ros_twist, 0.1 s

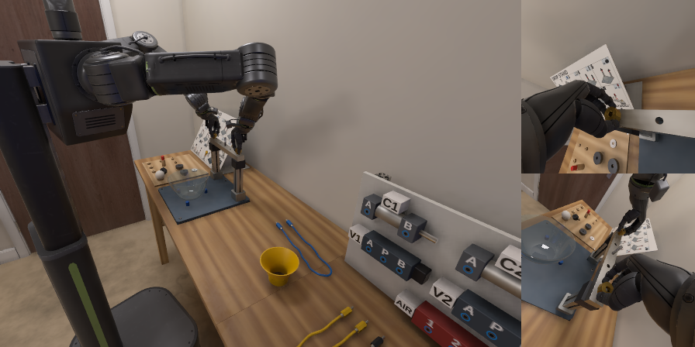R 492 -131 227, 0 -1 -100, 34 94 -1, 15, tips 15 26 104, 18 54 104, 0 53 104, -8 33 51, -17 33 47. L 544 95 227, 0 0 -100, -90 -43 0, 15, tips 13 -25 104, 22 -54 105, 4 -52 104, -8 -34 52, -17 -33 47. Base. Camera -139 -853 590, 65 62 -44, 69 -72 2

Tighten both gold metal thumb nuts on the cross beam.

right_twist: {linear: {x: -0.007, y: 0.000, z: 0.000}, angular: {x: 0.03, y: 0.03, z: -0.96}}
right_gripper: {position: 0.000}
right_thumb: {thumb_x: 0.000, thumb_y: 0.000, thumb_z: 0.000}
right_index: {index_x: 0.000, index_y: 0.000, index_z: 0.000}
right_middle: {middle_x: 0.000, middle_y: 0.000, middle_z: 0.000}
right_ring: {ring_x: 0.000, ring_y: 0.000, ring_z: 0.000}
right_little: {little_x: 0.000, little_y: 0.000, little_z: 0.000}
left_twist: {linear: {x: 0.003, y: 0.001, z: 0.000}, angular: {x: -0.07, y: -0.03, z: -1.08}}
left_gripper: {position: 0.001}
left_thumb: {thumb_x: -0.005, thumb_y: 0.023, thumb_z: 0.018}
left_index: {index_x: 0.000, index_y: 0.000, index_z: 0.000}
left_middle: {middle_x: -0.003, middle_y: -0.013, middle_z: 0.007}
left_ring: {ring_x: 0.001, ring_y: 0.001, ring_z: -0.012}
left_little: {little_x: -0.006, little_y: 0.000, little_z: -0.016}
cmd_vel: {linear: {x: 0.000, y: 0.000}, angular: {z: 0.00}}
